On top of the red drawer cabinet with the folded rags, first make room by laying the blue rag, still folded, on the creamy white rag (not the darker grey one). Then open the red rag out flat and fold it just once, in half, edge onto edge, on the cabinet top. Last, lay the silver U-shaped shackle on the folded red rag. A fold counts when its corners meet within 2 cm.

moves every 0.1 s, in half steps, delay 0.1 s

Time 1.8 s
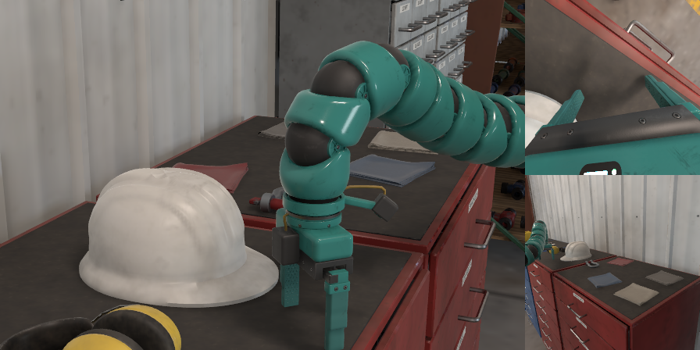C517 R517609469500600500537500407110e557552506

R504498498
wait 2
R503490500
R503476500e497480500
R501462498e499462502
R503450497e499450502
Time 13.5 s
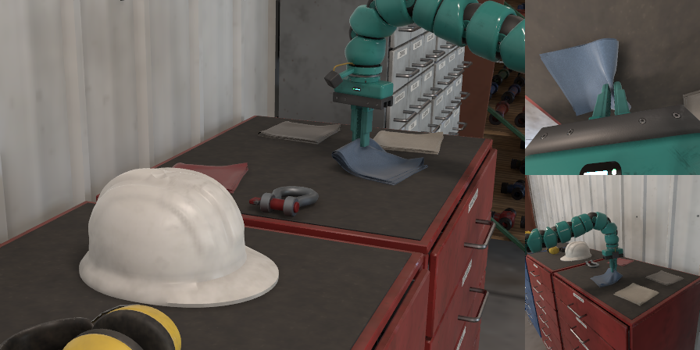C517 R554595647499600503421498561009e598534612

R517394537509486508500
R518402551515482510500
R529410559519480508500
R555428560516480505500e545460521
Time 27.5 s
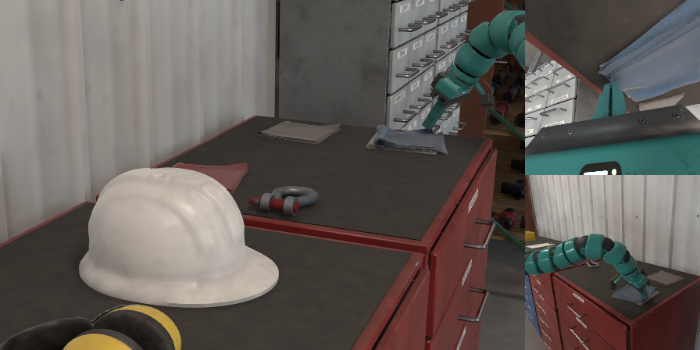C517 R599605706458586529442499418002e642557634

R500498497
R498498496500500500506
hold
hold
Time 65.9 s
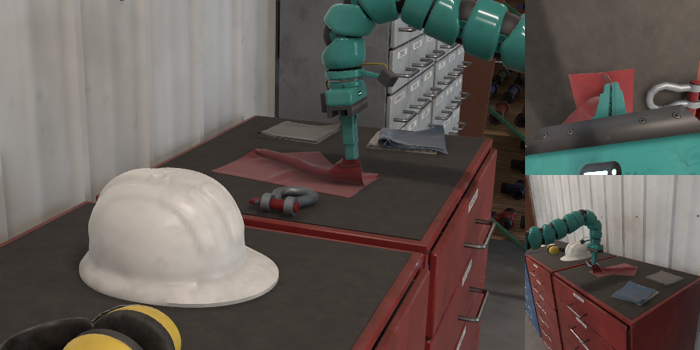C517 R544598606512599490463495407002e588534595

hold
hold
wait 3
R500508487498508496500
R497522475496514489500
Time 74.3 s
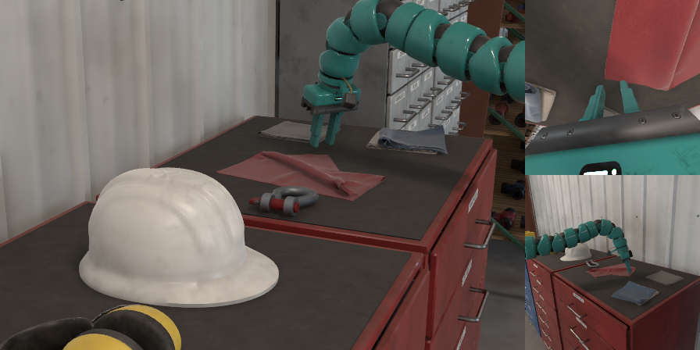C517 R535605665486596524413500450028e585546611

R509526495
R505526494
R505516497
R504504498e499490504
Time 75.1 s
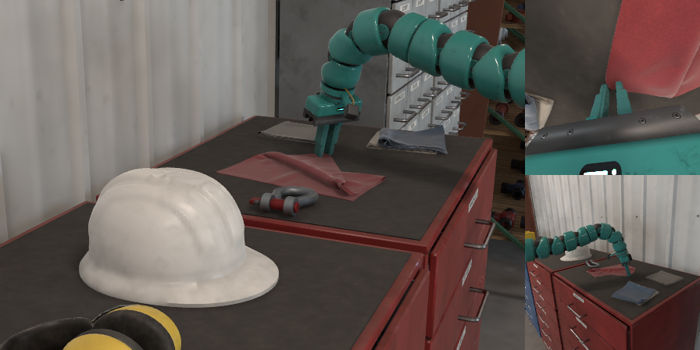C517 R536610664486596524414500450002e587549611

hold
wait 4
R498480493502496504500
R490456490505492507500
R478430482507486508500
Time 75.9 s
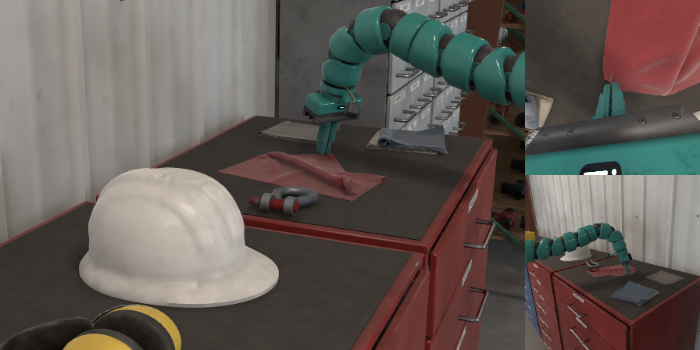C517 R535607663483595525415499447002e588550610

R466418475505484507500
R454420468503482505500
R442432463505482504500
R431446457507482503500
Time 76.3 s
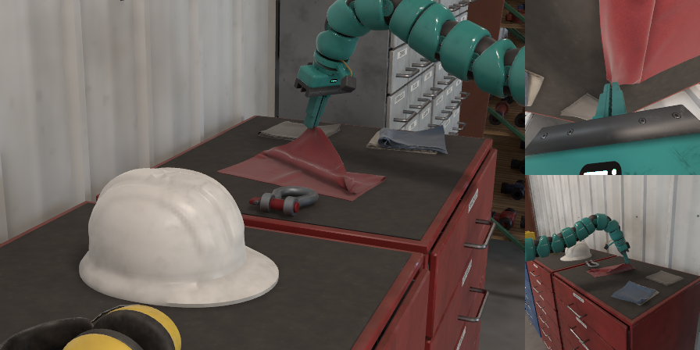C517 R525591658476594526422497437002e584541607

R422456453508484506500
R419474447509484508500
R419490447509484508500e454506465
R419506450510482510500
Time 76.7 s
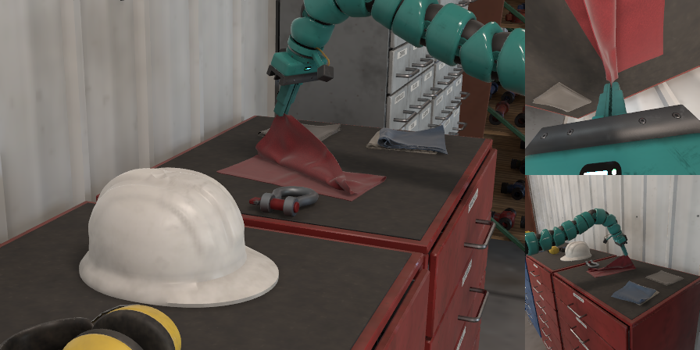C517 R508585648469591528430498428002e575537600

R421520452510484510500
R427538454509484508500
R434546457509484508500
R450546467509486508500
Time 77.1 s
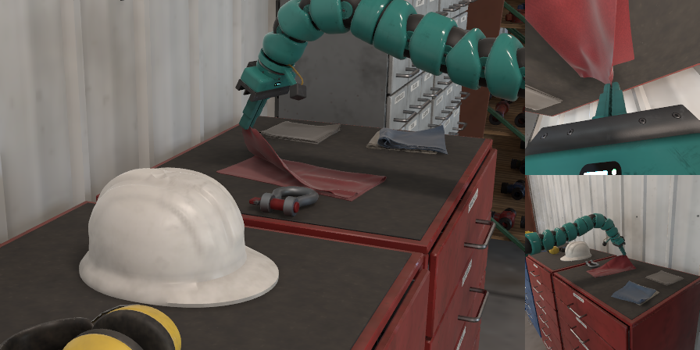C517 R491592638461587529439499421002e566541593

R466540475508490506500
R484522487
Re500498500
R506498499
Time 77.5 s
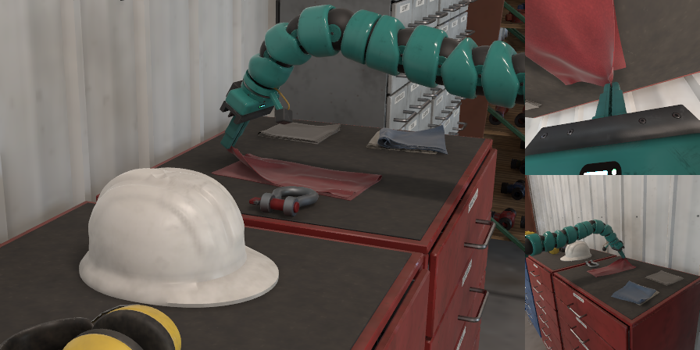C517 R486598635457585531443501418002e565545591

hold
R504498498500498500500
hold
hold
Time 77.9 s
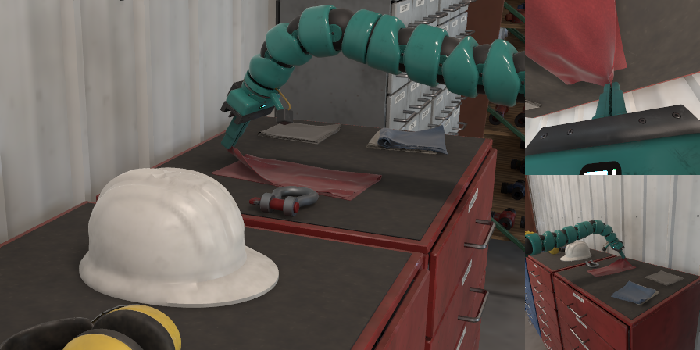C517 R486598635457585530443501418002e565545591

hold
R504496498
hold
R504494498
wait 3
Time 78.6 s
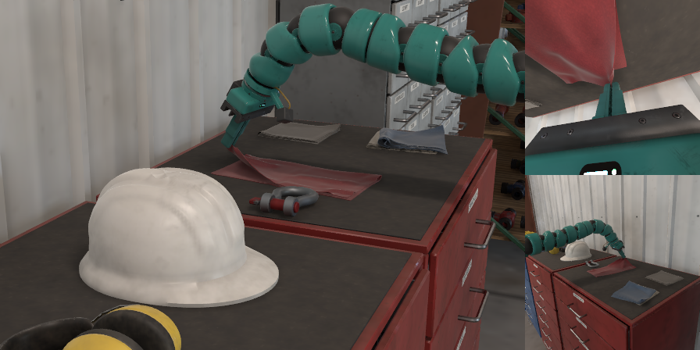C517 R486598635457585530443501418002e565544591

R493510492502498504500
R481524485504496508500
R472534480505496509500
R474534481507496508500
R483534486
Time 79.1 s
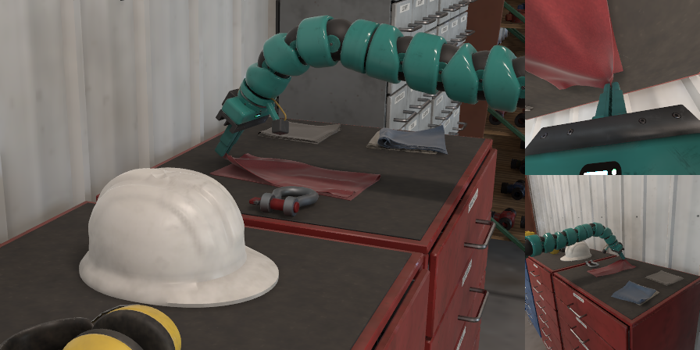C517 R481604633453582531445500416002e563550588

R491528492502498504500
R499518494
hold
hold
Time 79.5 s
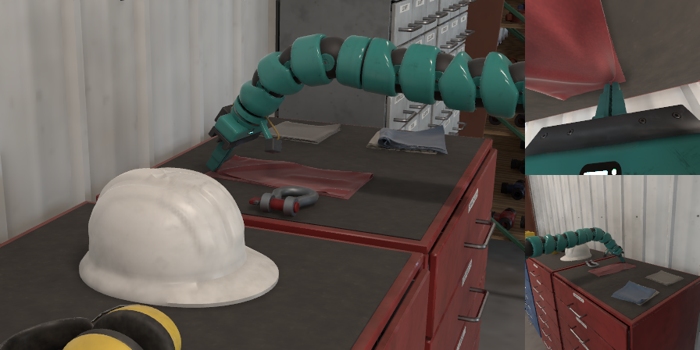C517 R479609631450581532446500416002e562553588

R506498499
hold
R504496498500500500510
R504492498500500500507
R506490499500500500514e496486502
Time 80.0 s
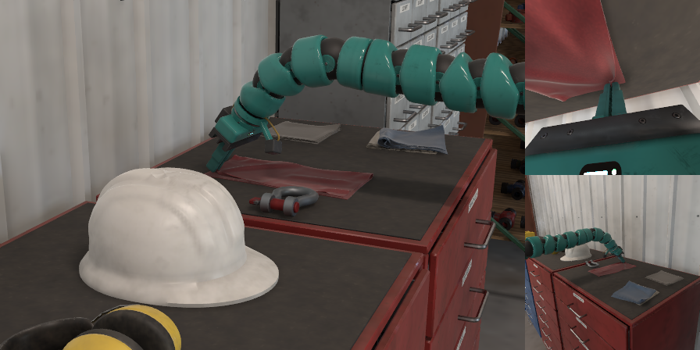C517 R479609631450581532446500416002e562553588

R506490499
R501494496
R490504484
R491494480
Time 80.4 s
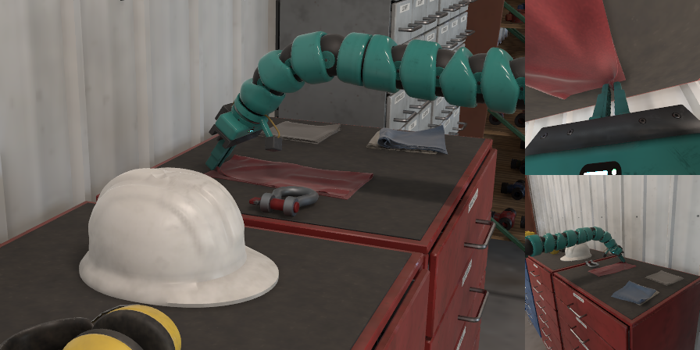C517 R478608631451581531446500416016e561551587

R503470484
R525446492503496497505
R541442487505486491500
R544456477505478484506
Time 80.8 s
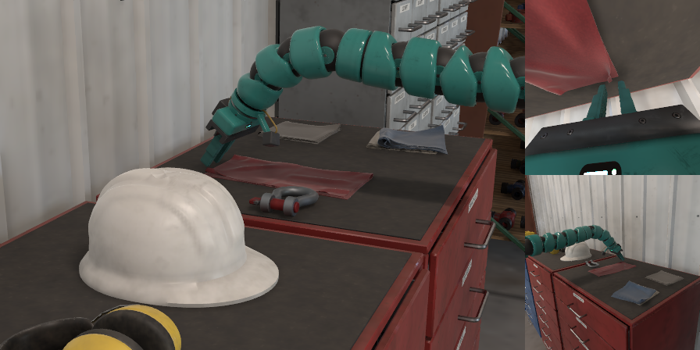C517 R480602628451582531448502415021e565548587

R536476468506472479500
R528494459508468478507
R528498459508466478500
R531498458505466478506
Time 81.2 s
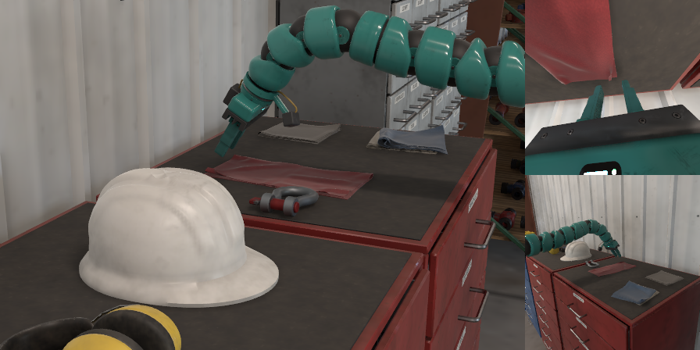C517 R487598620457587526471514405034e568544585

R531498461505468478500
R528500459505466478507
R528500459505466478500
R530498460505466481506
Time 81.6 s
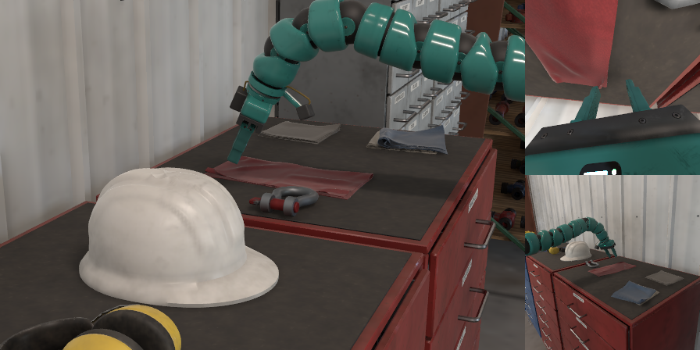C517 R492597613464591521493520402047e569541584

R531498458504464480500
R530498460502464481507
R527496460502464481500
R528498459502464481506
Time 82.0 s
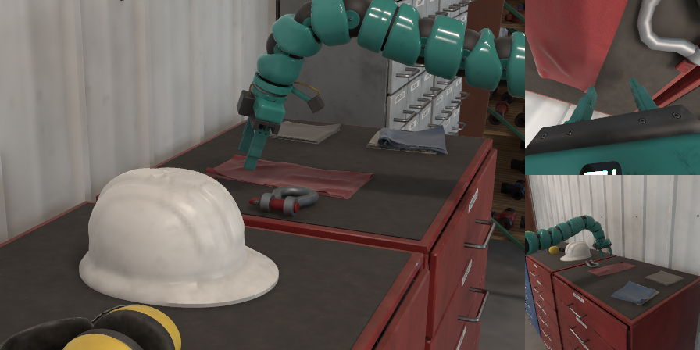C517 R497598605472595515520522404060e570539582

R528496459501464483500
R528496459500464484507e491516492
R529496461498464483500
R527500460498464483506
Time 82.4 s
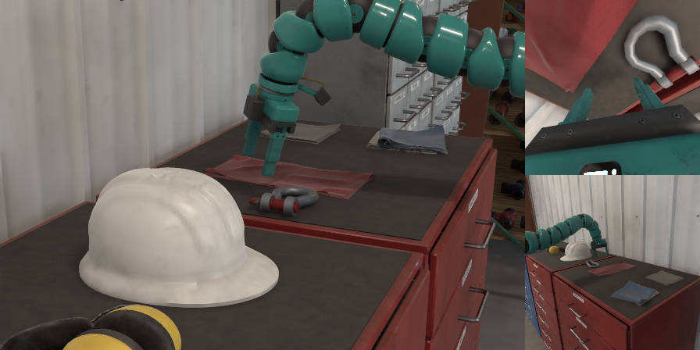C517 R502597597479597510546519413073e569541579

R527498460500464484500
R528496459498464483507
R530496460497464485500
R527498460497462485506
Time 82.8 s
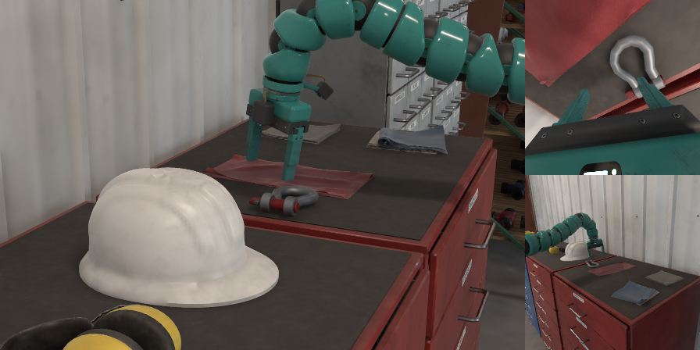C517 R507597589489599505569511428086e569539577

R527498460496462486500
R526498462496466486504
R522498469496474489500
R515498479498482493500
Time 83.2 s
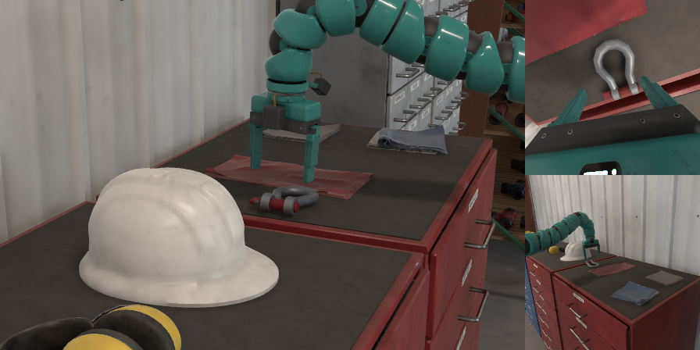C517 R512597582498600501585502448096e568538575

R509496489
hold
hold
hold
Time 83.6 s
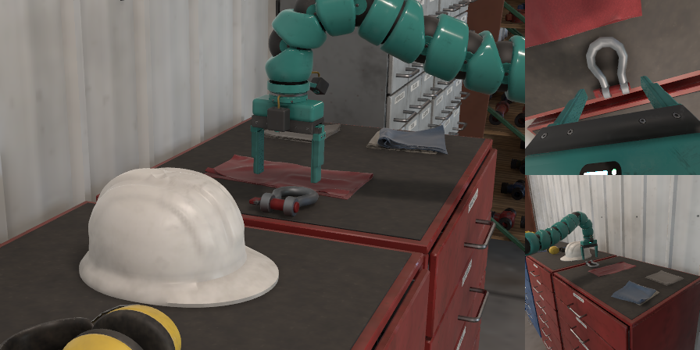C517 R513597580500600500588500453096e568538574

hold
R498500509500508503496
R491500521502518507487
R484502536503528513500
R477502548503538515484
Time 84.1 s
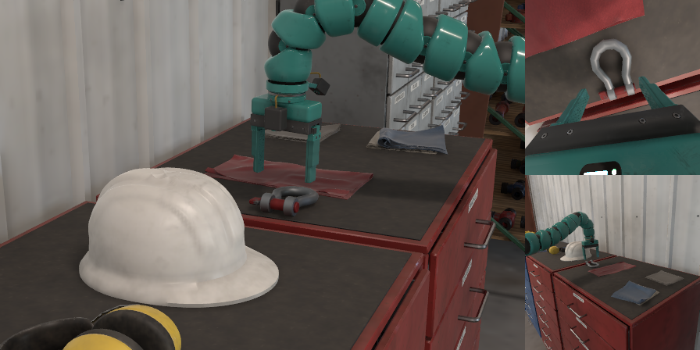C517 R511598584496600501582504443083e568539576

R473504555503544518500
R472504557502546520491
R472504557501546521500
R472502557501544521491
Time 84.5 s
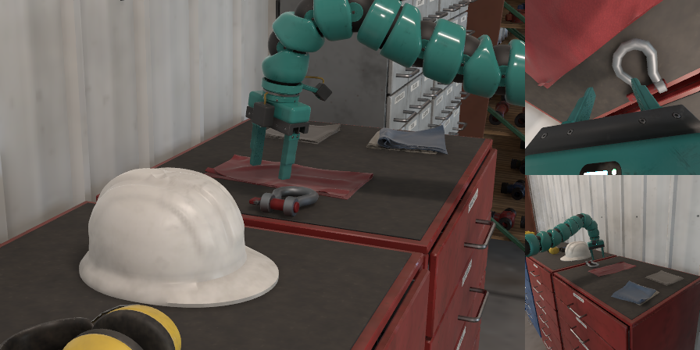C517 R504599596484599506558514420065e569541580

R472502557500544523500
R471502559500546523491
R472504557497546523500
R471502559498544524491e501516521
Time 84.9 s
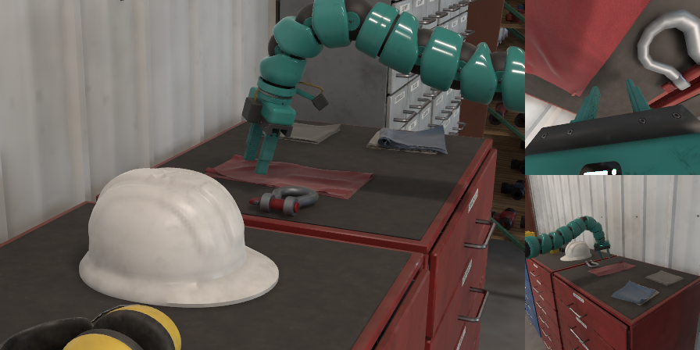C517 R498600608473596511528519406047e569545584

R472502557496544525500e500518523
R472502557494544526490e498522519
R472506557494544526500e495528519
R472504557494542526491e493528518
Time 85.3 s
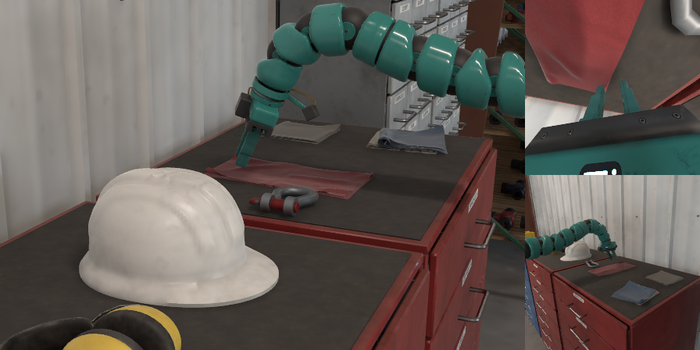C517 R490601622460590519490516402020e568549588

R471504559491542527500e489522520
R473504558490542528492
R472500554491538527500
R475506547493534525500
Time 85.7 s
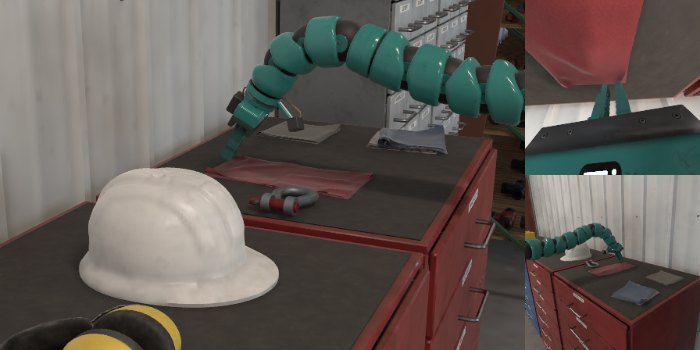C517 R485603632452584524464506407011e566553591

R479516529496522520500
R483528512500512516500
R484528495
R485520483500502503503
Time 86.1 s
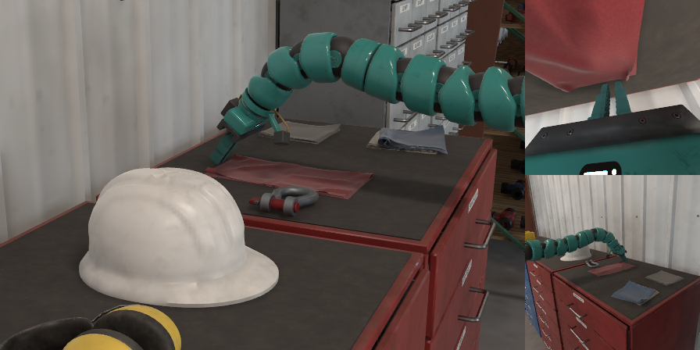C517 R480608636446580528454500411011e564558591

R488506477500500500500
R490500471498500496500
R491498470
R490498468498500499497e484480487
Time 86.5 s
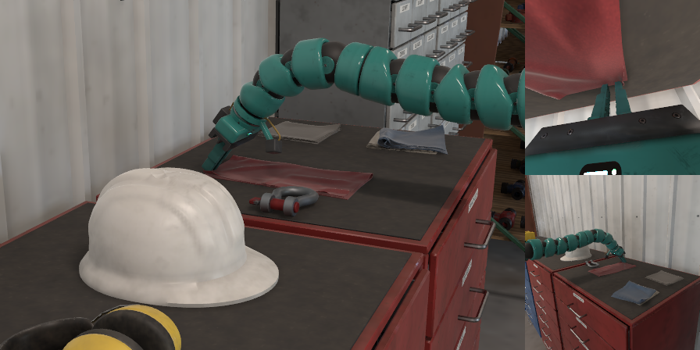C517 R477609631448581528453500412014e561556588

R490500468498500499496
R490496471
R491488472501500498495
R496482476500500497500
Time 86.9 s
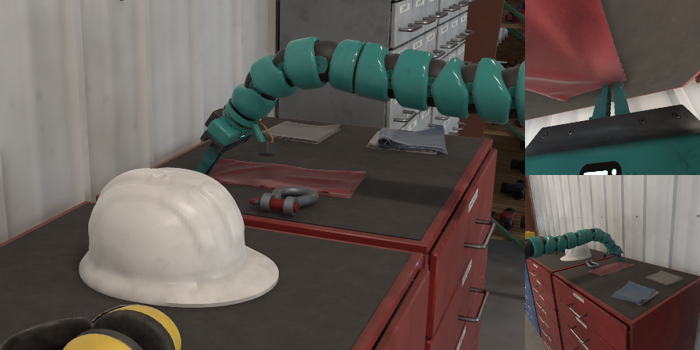C517 R473608625449581528453500412006e559554585

R502468481497500495504
R509458486495500493500
R509466492
hold
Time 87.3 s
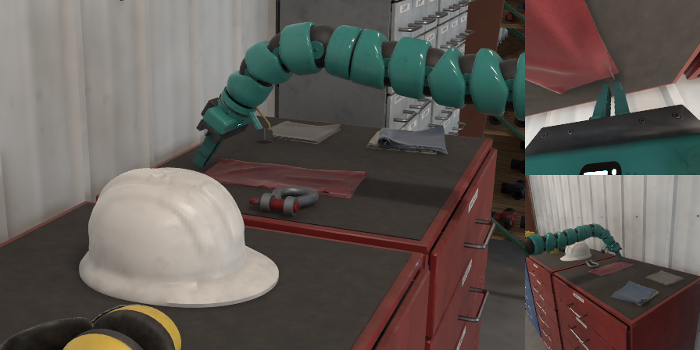C517 R474602623451583526453500412010e557548584

hold
R504498498
hold
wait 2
R502506510505500507496
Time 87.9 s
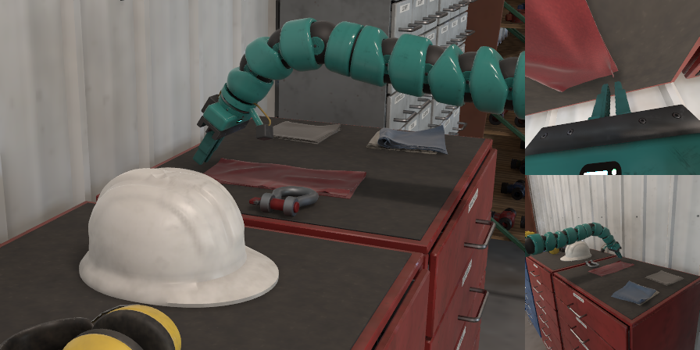C517 R474602623451584525453500412010e557548584

R501516518508500512490
R500526516507500513500e517548508
R497528503e505532504
R496518492500500500500e488500498
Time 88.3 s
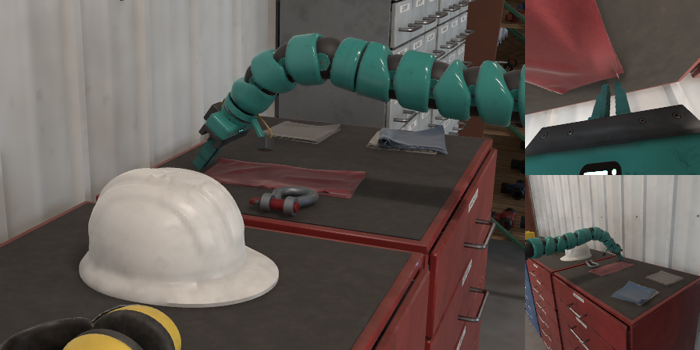C517 R473607625445579529454500411000e560556584

R499506486497500495500e480472499
R498498480497500495500e481466492
R499500482
R500506484
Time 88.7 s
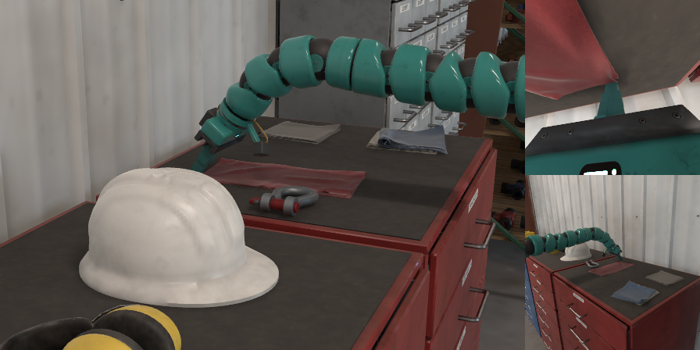C517 R472609622448581527453500412000e557552583

R500500490
R503490493501500498500
R508474496500500497500
R514460496497500495500
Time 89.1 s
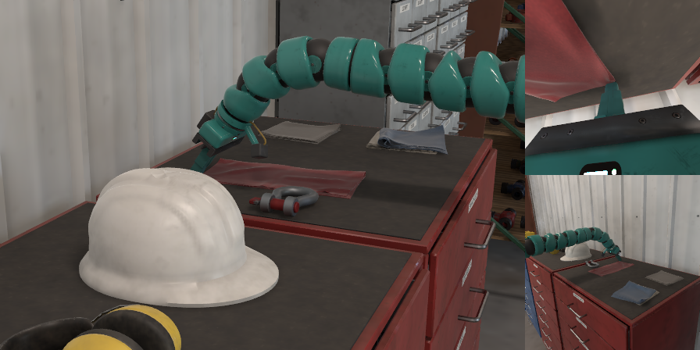C517 R471607621449582527453501412000e556551582

R518458497496500492500
R517474498
R510490498497500497500
R505500497498500499500
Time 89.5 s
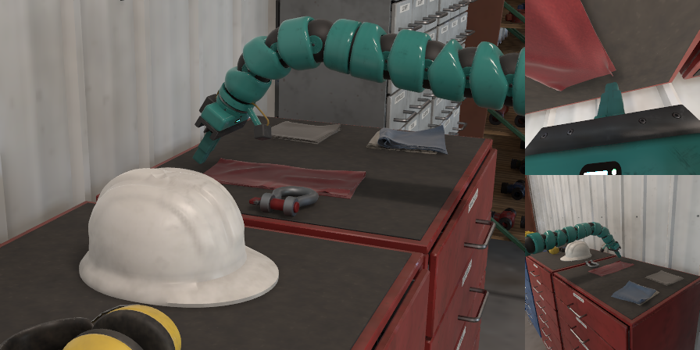C517 R473602621452584525453500412000e556546583

hold
hold
hold
hold
R507498501
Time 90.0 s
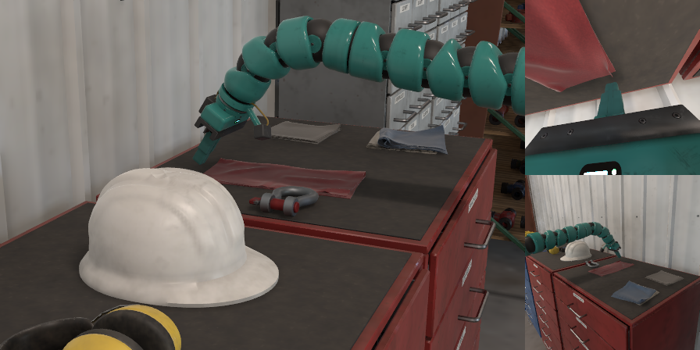C517 R473602621452584525453500411000e556546583

hold
hold
hold
R513496490502492494510
R524496480506484489515
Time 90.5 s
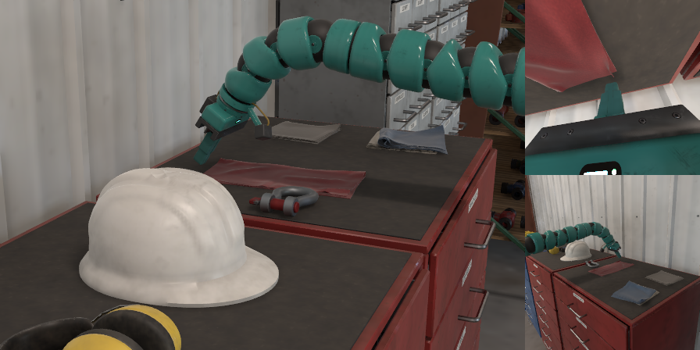C517 R474602621452584525454501411000e556546583

R535494472508472483500
R545494464510464478526
R548492459510458475500
R550492458509456473511
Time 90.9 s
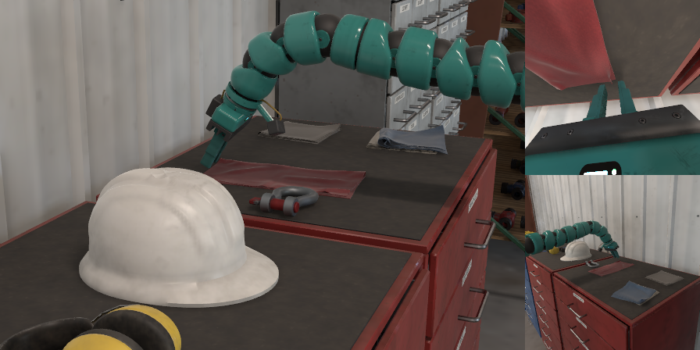C517 R480601615459588522474512404026e561544582

R548492459509456473500
R550492458507454475511
R550490458506454477500
R551490459504454475511
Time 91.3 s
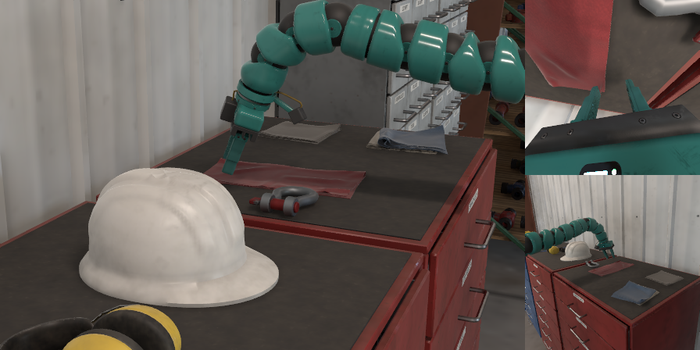C517 R490600607469594516509520402048e565541581

R550492461503454477500
R550492458502452476511
R548492459500452477500
R550490458500452477511
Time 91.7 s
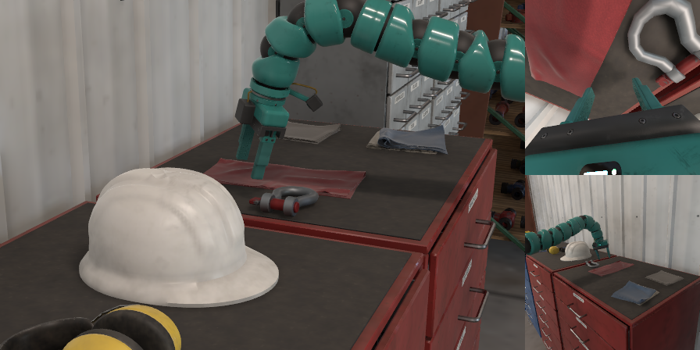C517 R499599598480597510543518412070e567539580

R548490457498450480500
R550490458498452480510
R548492459497452482500
R547492461495454481505
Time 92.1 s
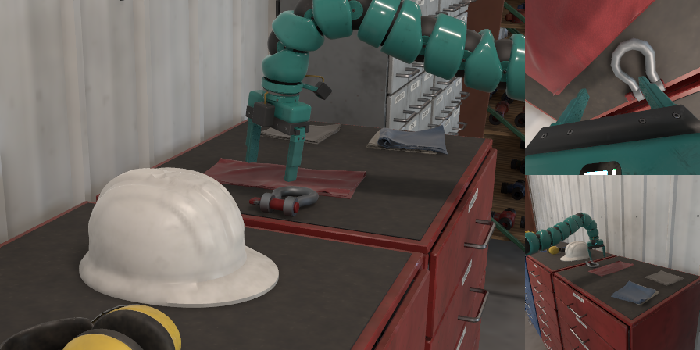C517 R510598589492600504576508435091e570538578

R538492469496462486500
R529494477496474489500
R517494488497486495500
R507496495
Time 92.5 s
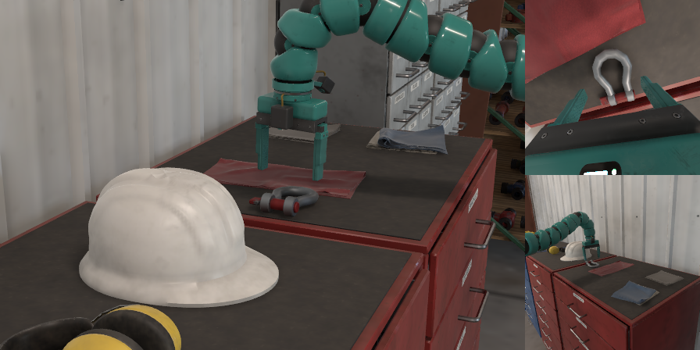C517 R515597584499600501587501451096e570538577

hold
hold
hold
hold
hold
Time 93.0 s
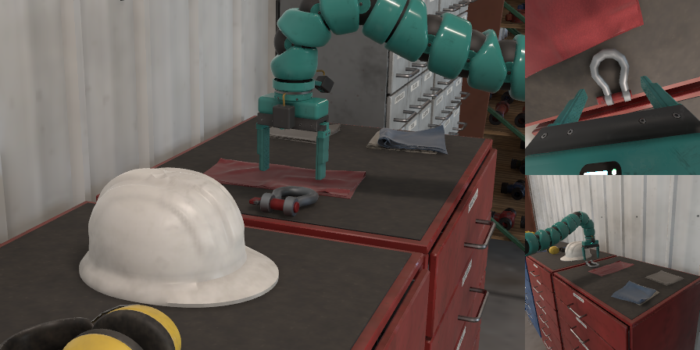C517 R516597584500600500588500452096e570538577

R501498498
hold
R503496497
R503496497
hold
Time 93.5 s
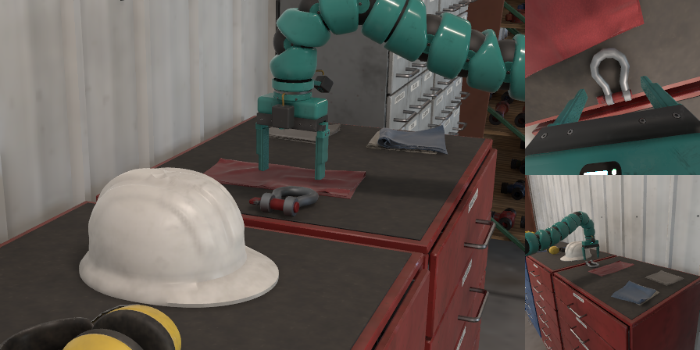C517 R515597584500600500588500452096e570538577

hold
R497514487500498500500
R492530475
R490544474502498501500
R494552479502498501500
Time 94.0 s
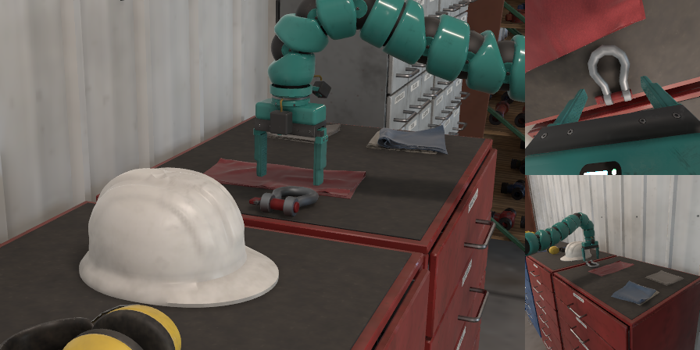C517 R514602581500600500588500453096e568540575

R500548490
R503536497
R503518500
hold
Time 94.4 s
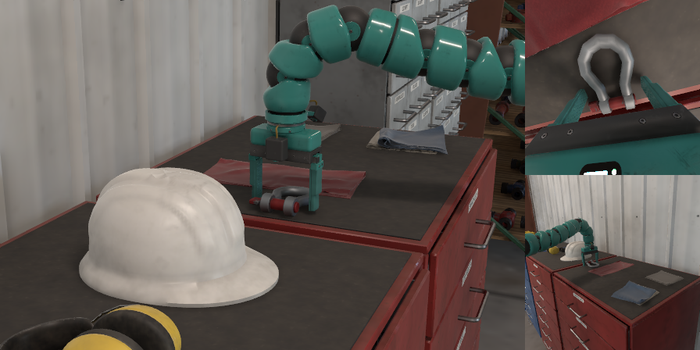C517 R513611580500600500588500453096e568544574

hold
R504498498500500500460
R504498498500500500460
R504498498500500500460
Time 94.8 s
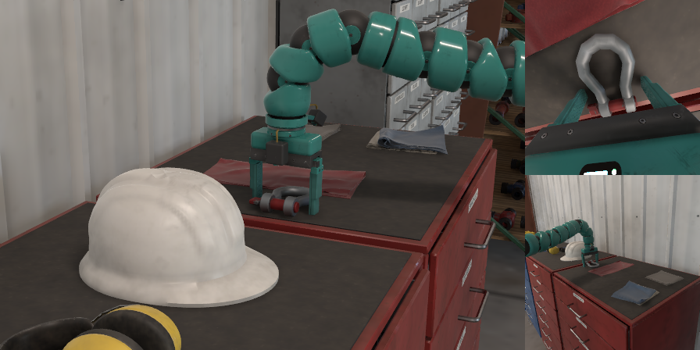C517 R513611579500600500588500453082e568544574

R504498498500500500460
R504498498500500500460
R504498498500500500490
R504498498500500500490
R504498498500500500490
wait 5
R504478498
R504458501
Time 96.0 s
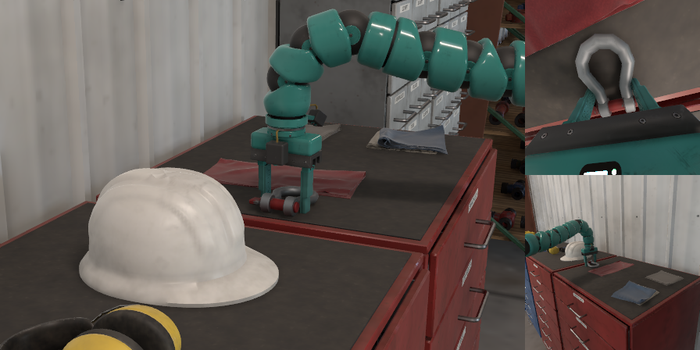C517 R513611579500600500588500453063e568544574

R504434508
R505420519502502501500
R509442549502508501500
R514474578502514501500
